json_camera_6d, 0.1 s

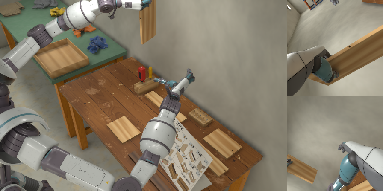R 150 -111 1539, -36 -55 75, 93 -25 27, 119, tips 22 -38 136, 30 153 137, 5 154 137. L 17 -568 1698, 64 -52 57, -77 -40 49, 8, tips 21 -45 153, 29 -73 155, 5 -74 154. Base. Camera 1500, -1 -75 -66
{"right": {"position": [0.150, -0.111, 1.539], "rotation": [-0.042, -0.799, -0.599, 0.930, -0.250, 0.269], "gripper": 0.119, "thumb": [0.022, -0.038, 0.136], "index": [0.030, 0.153, 0.137], "middle": [0.005, 0.154, 0.137]}, "left": {"position": [0.017, -0.568, 1.698], "rotation": [0.024, 0.755, 0.655, -0.770, -0.404, 0.494], "gripper": 0.008, "thumb": [0.021, -0.045, 0.153], "index": [0.029, -0.073, 0.155], "middle": [0.005, -0.074, 0.154]}, "base": [0.000, 0.000, 0.000]}

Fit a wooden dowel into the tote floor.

{"right": {"position": [0.150, -0.111, 1.538], "rotation": [-0.042, -0.799, -0.600, 0.930, -0.250, 0.268], "gripper": 0.119, "thumb": [0.022, -0.037, 0.136], "index": [0.030, 0.153, 0.137], "middle": [0.005, 0.154, 0.137]}, "left": {"position": [0.017, -0.569, 1.697], "rotation": [0.025, 0.755, 0.656, -0.770, -0.404, 0.494], "gripper": 0.000, "thumb": [0.027, -0.089, 0.130], "index": [0.029, -0.039, 0.139], "middle": [0.007, -0.058, 0.146]}, "base": [0.003, -0.029, 0.045]}
